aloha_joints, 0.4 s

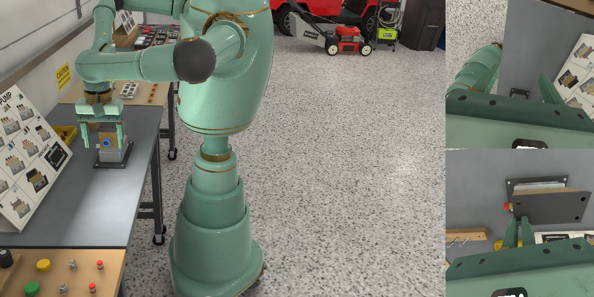R joints 101 14 -120 102 -108 72 -112, 395 -42 1006, 0 1 -100, 4 100 1, 9. L joints 105 66 -113 115 -118 92 -81, 399 328 1070, 0 0 -100, 98 -21 0, 77. Torso joints 442. Base. Camera 331 1276 1567, -24 -84 -49, -97 25 4
[1.840, 1.158, -1.981, 2.011, -2.060, 1.601, -1.419, 0.70, 1.762, 0.249, -2.086, 1.788, -1.883, 1.257, -1.955, 0.08, 0.442, 0.000, 0.000, 0.000]

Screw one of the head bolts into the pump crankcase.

[1.841, 1.160, -1.981, 2.012, -2.060, 1.601, -1.419, 0.70, 1.720, 0.267, -2.033, 1.790, -1.946, 1.324, -1.316, 0.06, 0.442, 0.000, 0.000, 0.000]
